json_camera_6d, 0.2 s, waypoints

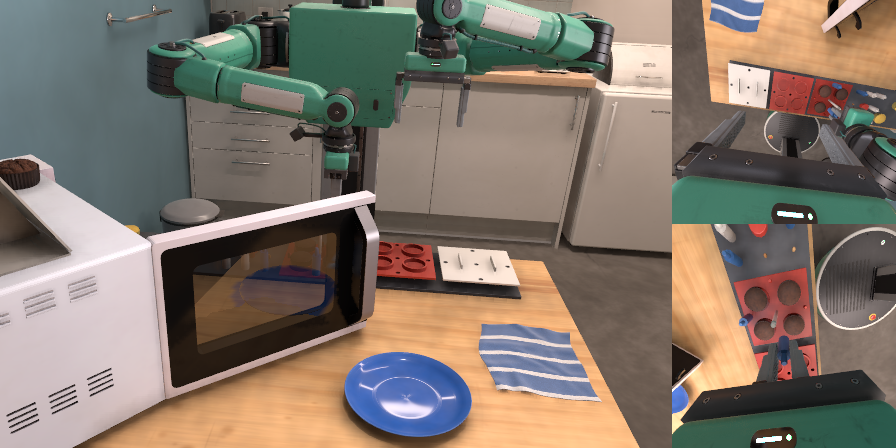R -1 -48 1299, -5 91 42, 8 -41 91, 17. L 182 -207 1163, -4 91 41, -100 -7 6, 110. Base. Camera 634, 4 -91 -41
{"right": {"position": [-0.001, -0.048, 1.299], "rotation": [-0.996, -0.076, 0.054, 0.080, -0.414, 0.907], "gripper": 0.017}, "left": {"position": [0.182, -0.207, 1.163], "rotation": [-0.088, 0.402, -0.911, -0.995, -0.074, 0.064], "gripper": 0.110}, "base": [0.000, 0.000, 0.000]}

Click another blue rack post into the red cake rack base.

{"right": {"position": [0.019, 0.000, 1.309], "rotation": [-0.996, -0.069, 0.056, 0.079, -0.408, 0.909], "gripper": 0.000}, "left": {"position": [0.181, -0.207, 1.163], "rotation": [-0.088, 0.402, -0.911, -0.995, -0.074, 0.064], "gripper": 0.110}, "base": [0.000, 0.000, 0.001]}
